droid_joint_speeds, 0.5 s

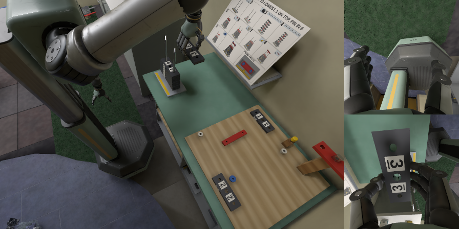R joints 123 21 -118 99 -71 29 -15, 531 -112 1181, -1 0 -100, -100 1 1, 49, tips 0 -43 145, 23 24 147, 0 23 147, -23 24 147. L joints 0 27 -106 28 0 7 -90, -21 362 471, -17 -12 -98, 96 -25 -14, 126, tips 0 76 145, 23 -74 147, 0 -74 147, -23 -74 147. Torso joints 858. Base. Camera 154 -676 1701, 24 45 -86, 90 -44 2

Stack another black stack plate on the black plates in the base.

[-0.10, -0.55, 0.12, -0.42, 0.01, 0.10, 0.20, 0.73, 0.000, 0.000, 0.000, 0.000, 0.000, 0.000, 0.000, 0.000, 0.000, 0.000, 0.000, 0.000, 0.00, 0.01, 0.00, 0.02, 0.00, -0.01, 0.00, 0.00, 0.000, 0.000, 0.000, 0.000, 0.000, 0.000, 0.000, 0.000, 0.000, 0.000, 0.000, 0.000, -0.001, 0.000, 0.000, 0.000]
